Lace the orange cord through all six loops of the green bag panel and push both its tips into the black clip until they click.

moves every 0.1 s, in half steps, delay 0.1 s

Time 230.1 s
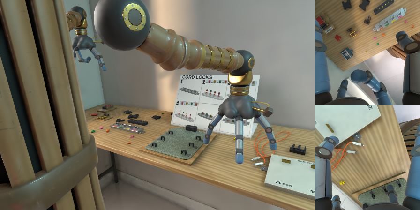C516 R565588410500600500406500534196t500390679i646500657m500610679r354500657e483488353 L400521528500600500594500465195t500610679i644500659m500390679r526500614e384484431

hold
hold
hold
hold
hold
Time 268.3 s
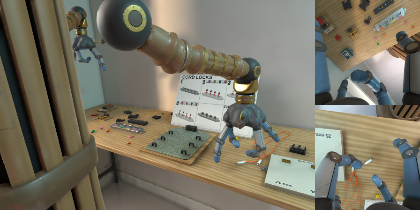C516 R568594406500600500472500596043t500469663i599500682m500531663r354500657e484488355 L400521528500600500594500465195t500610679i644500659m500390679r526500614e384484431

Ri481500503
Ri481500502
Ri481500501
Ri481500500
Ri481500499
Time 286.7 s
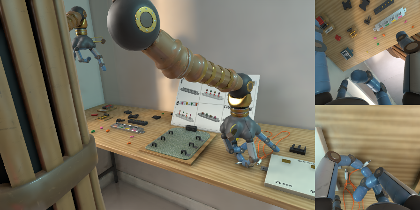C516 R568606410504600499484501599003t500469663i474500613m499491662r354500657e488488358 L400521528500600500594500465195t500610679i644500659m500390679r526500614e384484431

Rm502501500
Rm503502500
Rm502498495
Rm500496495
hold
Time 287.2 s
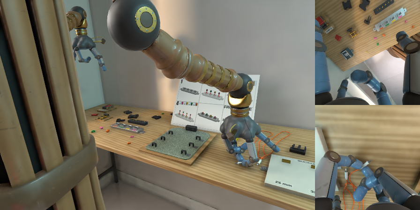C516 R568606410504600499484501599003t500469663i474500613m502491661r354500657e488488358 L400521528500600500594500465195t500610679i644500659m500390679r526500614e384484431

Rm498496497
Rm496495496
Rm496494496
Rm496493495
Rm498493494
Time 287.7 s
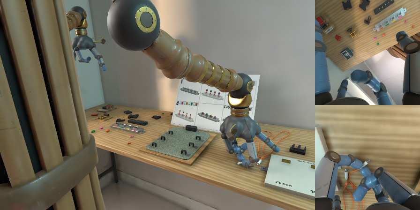C516 R568606410504600499484501599001t500468663i474500613m499489659r354500657e488488358 L400521528500600500594500465195t500610679i644500659m500390679r526500614e384484431

Rm501493493
hold
hold
hold
R498498499
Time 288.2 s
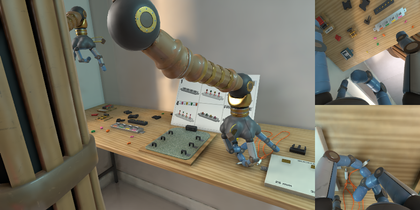C516 R568606410504600499484501599000t500468663i474500613m498488659r354500657e488488358 L400521528500600500594500465195t500610679i644500659m500390679r526500614e384484431

R498496499
hold
R501494498
R501494498
R498494499
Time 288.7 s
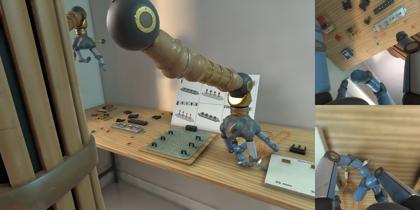C516 R568605410504600499484501599001t500467664i474500613m498488659r354500657e488488358 L400521528500600500594500465195t500610679i644500659m500390679r526500614e384484431

R498494499
R499492497
R499492497
R501492498
R500490500m502504503
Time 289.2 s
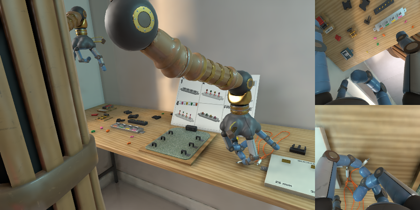C516 R567604410504600499484501599000t500468664i474500613m498484655r354500657e487488358 L400521528500600500594500465195t500610679i644500659m500390679r526500614e384484431

R500490500
R499502497
Rm500502502
hold
hold
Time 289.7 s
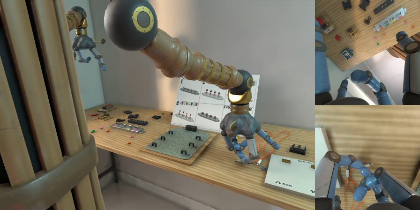C516 R568603410504600499484501599000t500469663i474500613m500488658r354500657e487488357 L400521528500600500594500465195t500610679i644500659m500390679r526500614e384484431

hold
hold
hold
hold
hold
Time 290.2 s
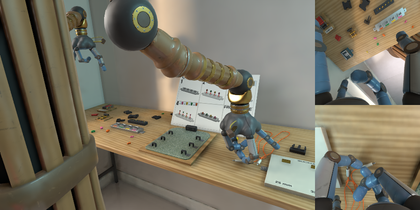C516 R568603410504600499484501599000t500469663i474500613m500488658r354500657e487488357 L400521528500600500594500465195t500610679i644500659m500390679r526500614e384484431

hold
hold
hold
hold
hold
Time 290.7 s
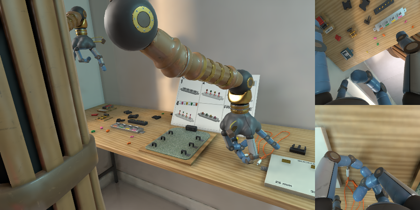C516 R568603410504600499484501599000t500469663i474500613m500488658r354500657e487488357 L400521528500600500594500465195t500610679i644500659m500390679r526500614e384484431

hold
hold
hold
hold
hold
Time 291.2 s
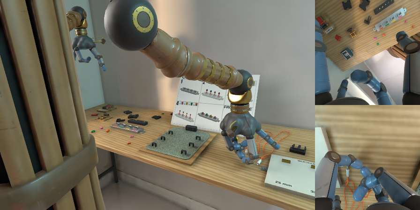C516 R568603410504600499484501599000t500469663i474500613m500488658r354500657e487488357 L400521528500600500594500465195t500610679i644500659m500390679r526500614e384484431

hold
hold
hold
hold
hold
hold
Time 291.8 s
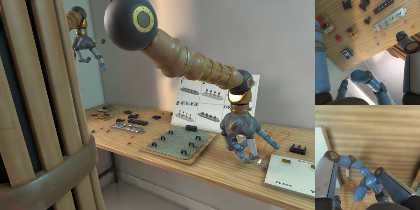C516 R568603410504600499484501599000t500469663i474500613m500488658r354500657e487488357 L400521528500600500594500465195t500610679i644500659m500390679r526500614e384484431

hold
hold
hold
hold
hold
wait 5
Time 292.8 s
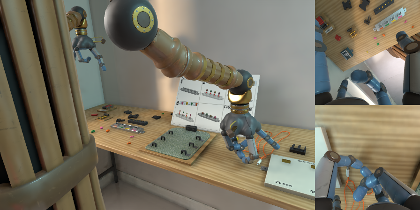C516 R568603410504600499484501599000t500469663i474500613m500488658r354500657e487488357 L400521528500600500594500465195t500610679i644500659m500390679r526500614e384484431

hold
hold
hold
hold
hold
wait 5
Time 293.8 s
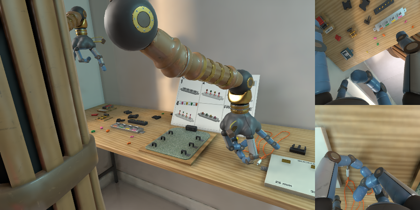C516 R568603410504600499484501599000t500469663i474500613m500488658r354500657e487488357 L400521528500600500594500465195t500610679i644500659m500390679r526500614e384484431

hold
hold
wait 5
R500496500
R504486501501506503500
R507472505501512503500
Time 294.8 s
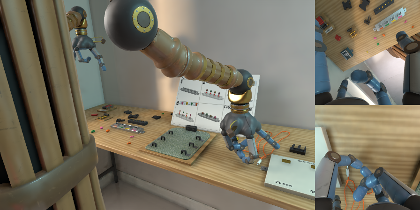C516 R568603410504600500485501599000t500469663i474500613m500488658r354500657e487488357 L400521528500600500594500465195t500610679i644500659m500390679r526500614e384484431

R512456509500520504500
R514450512501526507500
R517464516500530504500
R517484517499534502500
R519492518500536500500
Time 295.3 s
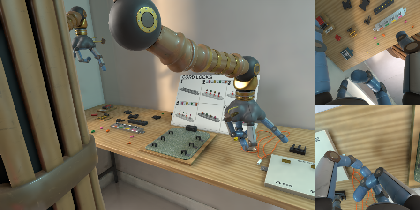C516 R571593414500600500508500600000t500469663i474500613m500488658r354500657e489488359 L400521528500600500594500465195t500610679i644500659m500390679r526500614e384484431

R520494519500534500500
R519494518500534500500
R520492519502536501500
R520492519502536501500
R519494518500534500500
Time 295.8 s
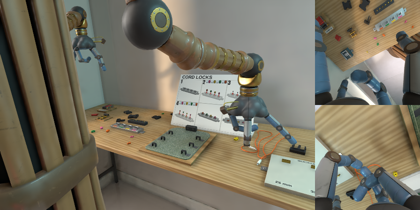C516 R577591420500600500542500591000t500469663i474500613m500488658r354500657e495488363 L400521528500600500594500465195t500610679i644500659m500390679r526500614e384484431

R519492518500534500500
R517492517500534500500
R519492518500534500500
R519492518500536500500
R518492520500536500500
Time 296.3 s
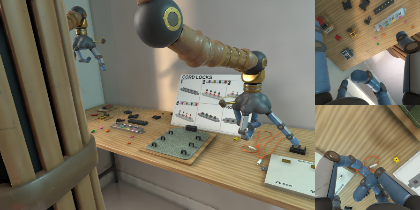C516 R583590425500600500570501572000t500469663i474500613m500488658r354500657e501487367 L400521528500600500594500465195t500610679i644500659m500390679r526500614e384484431

R519494518500534500500
R516494515500526500500
R509494510501518498500
R503496503501510498500
hold
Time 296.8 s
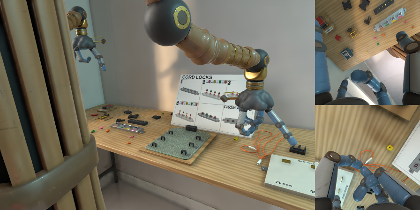C516 R587589429500600499586500552000t500469663i474500613m500488658r354500657e506487371 L400521529500600500594500465195t500610679i644500659m500390679r526500614e384484431

hold
hold
Rt500503506m500508508
Rt500508508m500513510
Rt500508507m500512508
Rt500507502m500511506
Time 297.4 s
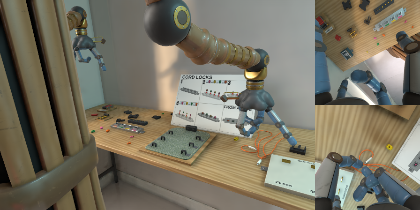C516 R587589429500600500586500551003t500472669i474500613m500494664r354500657e506487371 L400521528500600500594500465195t500610679i644500659m500390679r526500614e384484431

Rm500511505
Rt500501501m500511505
Rt500499502m500512505
Rm500512504
Rt500498502m500512504
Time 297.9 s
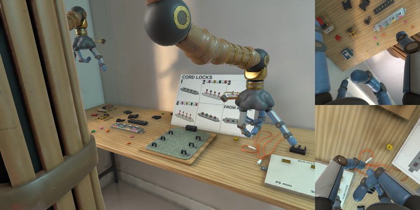C516 R587589429500600500586500551014t500478672i474500613m500511673r354500657e506487371 L400520528500600500594500465195t500610679i644500659m500390679r526500614e384484431

Rt500497503m500512504
Rt500498502m500511504
Rt500502498
hold
Rm500502500
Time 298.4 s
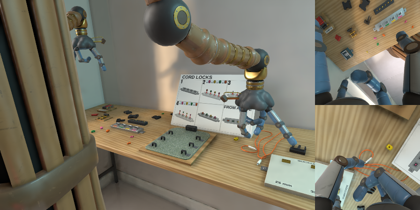C516 R587589429500600500586500551033t500476674i474500613m500528679r354500657e506487371 L400520528500600500594500465195t500610679i644500659m500390679r526500614e384484431

Rt500499500
Rt500499501
Rt500498502
Rt500498502
hold
Rt500502498
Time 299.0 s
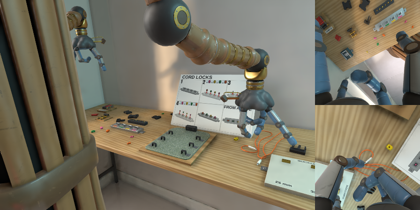C516 R587589429500600500586500551035t500475675i474500613m500530679r354500657e506487371 L400520528500600500594500465195t500610679i644500659m500390679r526500614e384484431

hold
hold
Rt500507500m500492500
Rt500506501
Rt500504502m500492500
Rt500499503m500492500
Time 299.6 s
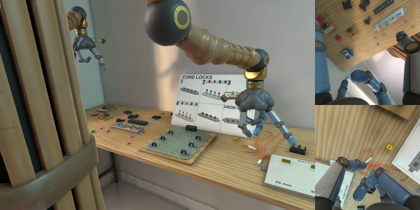C516 R587589429500600500586500551021t500483673i474500613m500524679r354500657e506487371 L400520528500600500594500465195t500610679i644500659m500390679r526500614e384484431

Rt500497503m500492499
Rt500497503m500492499
Rm500490497
Rm500489496
Rm500490496
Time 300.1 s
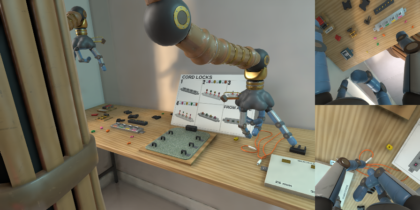C516 R587589429500600500586500551013t500479678i474500613m500512677r354500657e506487371 L400520528500600500594500465195t500610679i644500659m500390679r526500614e384484431

hold
hold
hold
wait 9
Rt500508500m500504503
hold
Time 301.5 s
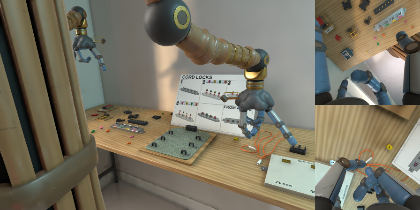C516 R587589429500600500586500551005t500480678i474500613m500504674r354500657e506487371 L400520528500600500594500465195t500610679i644500659m500390679r526500614e384484431

hold
Rt500501500
Rt500501500
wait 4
R500504500
R502512501503500499500
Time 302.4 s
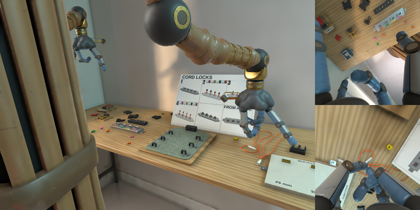C516 R587589429500600500586500551000t500488678i474500613m500507677r354500657e506487371 L400520528500600500594500465195t500610679i644500659m500390679r526500614e384484431

R502518501503500497500
R502524501501500496500
R503526503502500494500
R503526503504500495500
R501520503
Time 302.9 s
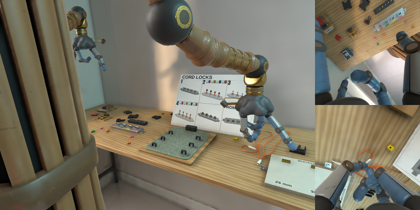C516 R588595430503600501586497551000t500488678i474500613m500507677r354500657e507486372 L400520528500600500594500465195t500610679i644500659m500390679r526500614e384484431

R502512501501500496500
R500506500
hold
hold
hold
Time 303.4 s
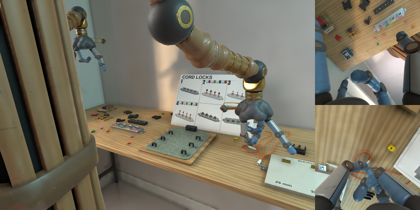C516 R589598431505600503586495551000t500488678i474500613m500507677r354500657e508486372 L400520528500600500594500465195t500610679i644500659m500390679r526500614e384484431

R499502497
R499506497
R499506497
R499506497
hold
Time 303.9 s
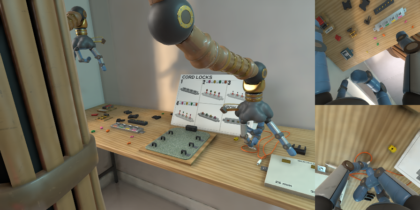C516 R589600431505600503586494551000t500488678i474500613m500507677r354500657e508486372 L400521528500600500594500465195t500610679i644500659m500390679r526500614e384484431

hold
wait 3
R499500497
hold
R498500499
hold
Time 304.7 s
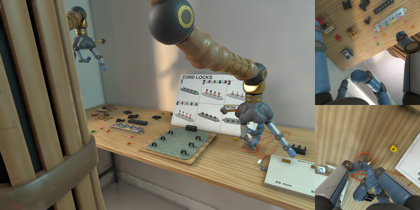C516 R589600430505600503586495551000t500488678i474500613m500507677r354500657e508486373 L400520528500600500594500465195t500610679i644500659m500390679r526500614e384484431

R498500499
hold
R500500500
R500500500
hold
R499500497
hold
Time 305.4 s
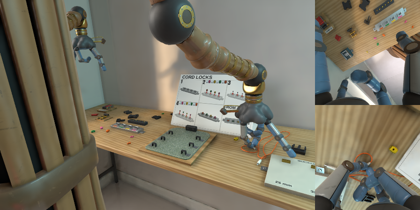C516 R589601431505600503586495551000t500488678i474500613m500507677r354500657e509486373 L400520528500600500594500465195t500610679i644500659m500390679r526500614e384484431

R499500497
hold
R498500499
R498500499
R498500499
Rt500501498
R500502500t500501497
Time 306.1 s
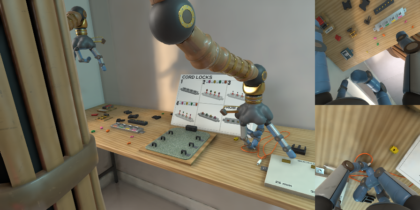C516 R589602431505600503586495551000t500488678i474500613m500507677r354500657e509486373 L400520528500600500594500465195t500610679i644500659m500390679r526500614e384484431

Rt500502497
R499500497t500502498
Rt500504497m500501501
R498500499t500505497
R498502499t500505497
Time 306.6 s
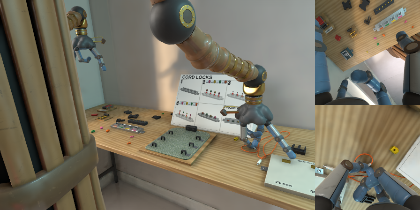C516 R589602431505600503586494551000t500491674i474500613m500508677r354500657e509486373 L400520528500600500594500465195t500610679i644500659m500390679r526500614e384484431

Rt500502500
R499498497t500500502m500499500
Rt500498503m500497499
Rt500496503m500496498
Rt500494502m500496497
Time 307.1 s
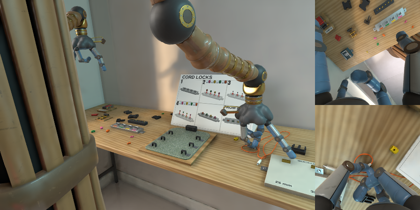C516 R589602431505600503586494551000t500492675i474500613m500508678r354500657e509486373 L400521528500600500594500465195t500610679i644500659m500390679r526500614e384484431

hold
R498500499
Rt500501501m500503502
Rt500505498m500503502
Rt500508496
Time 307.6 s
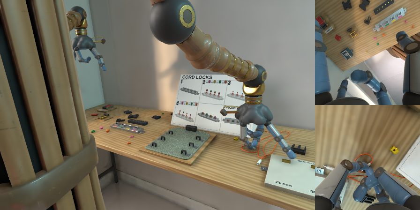C516 R589602431505600503586495551000t500488676i474500613m500506676r354500657e509486373 L400520528500600500594500465195t500610679i644500659m500390679r526500614e384484431

Rt500508495
Rt500506495
Rt500503496m500498499
Rt500500497m500495497
Rt500496500m500493496
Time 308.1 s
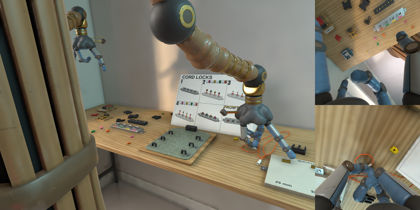C516 R589602431505600503586494551000t500495671i474500613m500510679r354500657e509486373 L400520528500600500594500465195t500610679i644500659m500390679r526500614e384484431

Rt500493504m500491496
R496498500500498500500
R493500501500494500500t500496506m500502501
R490500503500492500500
R501498498500502500500t500501502m501507502
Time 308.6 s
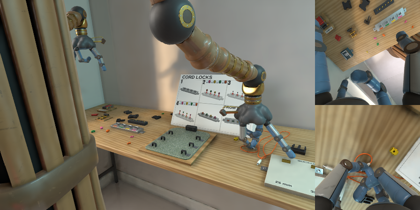C516 R588602431505600503584495554000t500488676i474500613m500505676r354500657e509486373 L400520528500600500594500465195t500610679i644500659m500390679r526500614e384484431

Rt500503499m501507502
Rt500506497m500503501
Rt500501499m500499500
Rt500498501m500496499
Rt500497500m499493498
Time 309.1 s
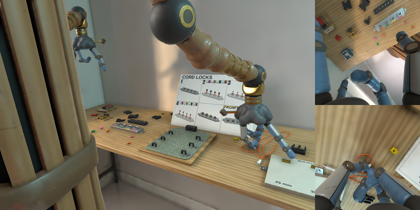C516 R589602431505600503585495552001t500491676i474500613m500511678r354500657e509486373 L400520529500600500594500465195t500610679i644500659m500390679r526500614e384484431

R496498499500498500500t500498500m499493497
R494500500500496500500t500500498m499493497
R492500503500494500500t500504497
R490500504500492500500t500507494m500497498
R490500504500492500500t500510493m501500499
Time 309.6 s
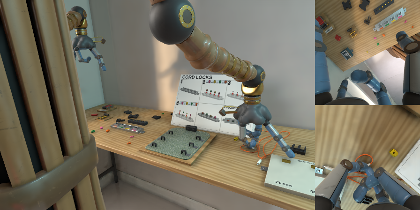C516 R587602432505600503583495555000t500489675i474500613m499505677r354500657e509486373 L400520528500600500594500465195t500610679i644500659m500390679r526500614e384484431

R490500503500492500500t500509494m502502499
R488500502500490500500t500507497m503504500
R488500504502490501500t500503501m503502500
R488500504503488499500
R488500502501486498500
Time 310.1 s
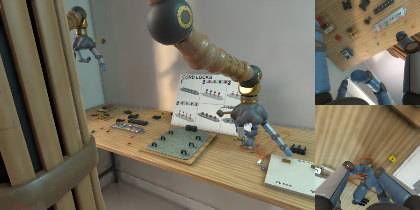C516 R585602433504600504578494563000t500497671i474500613m500511678r354500657e508486373 L400520528500600500594500465195t500610679i644500659m500390679r526500614e384484431

R489500500500484500500
R489500500500482500500
R489500500500482500500t500486507m499493499
R489500500500482500500t500480507m498492498
R490500498500482500500
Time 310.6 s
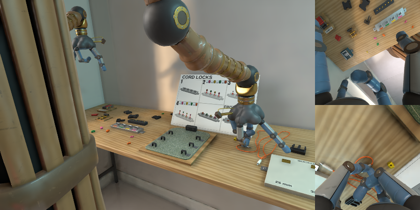C516 R582602434504600504567494574000t500489676i474500613m500509678r354500657e506487371 L400521528500600500594500465195t500610679i644500659m500390679r526500614e384484431

R490500498500482500500t500492502m498493498
R488502497500484500500t500504498m500499500
R501498498500504500500t500513494m501503501
Rt500520491m502506501
Rt500519492m503508502
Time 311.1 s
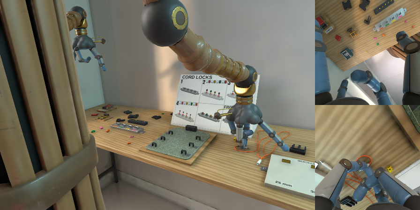C516 R581602434504600504561494579000t500489674i474500613m499505677r354500657e504487371 L400521528500600500594500465195t500610679i644500659m500390679r526500614e384484431

Rt500507498m501503500
Rt500494504m500497498
Rt500489506
Rm500495498
Rt500495502m500496499
